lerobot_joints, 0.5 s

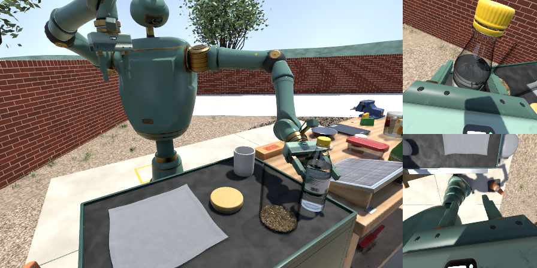R joints 111 -3 -84 73 -116 124 158, 403 78 382, 0 0 -100, 84 -54 0, 56. L joints 72 90 -121 85 -48 -38 173, 408 684 109, 87 36 -35, 38 -92 0, 75. Torso joints 505. Camera 948 513 420, -90 -27 -35, -28 96 -4
{"right_j1.pos": 111.0, "right_j2.pos": -3.4, "right_j3.pos": -83.9, "right_j4.pos": 73.0, "right_j5.pos": -116.0, "right_j6.pos": 124.1, "right_j7.pos": 158.0, "right_grip.pos": 51, "left_j1.pos": 71.7, "left_j2.pos": 89.9, "left_j3.pos": -121.2, "left_j4.pos": 84.6, "left_j5.pos": -48.4, "left_j6.pos": -37.6, "left_j7.pos": 173.0, "left_grip.pos": 68, "t1.pos": 504.7}

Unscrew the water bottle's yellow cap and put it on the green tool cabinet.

{"right_j1.pos": 111.0, "right_j2.pos": -3.4, "right_j3.pos": -83.9, "right_j4.pos": 72.9, "right_j5.pos": -116.0, "right_j6.pos": 124.1, "right_j7.pos": 158.0, "right_grip.pos": 51, "left_j1.pos": 71.7, "left_j2.pos": 89.8, "left_j3.pos": -121.1, "left_j4.pos": 84.5, "left_j5.pos": -48.4, "left_j6.pos": -37.6, "left_j7.pos": 173.0, "left_grip.pos": 56, "t1.pos": 504.7}
